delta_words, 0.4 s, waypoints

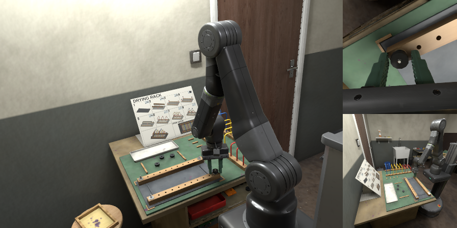R 130 638 880, 0 100 0, -100 0 -2, 33. Base. Camera 690, -4 37 93, 99 10 0

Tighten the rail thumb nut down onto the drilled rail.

R right 1 ccw 50 B500500500
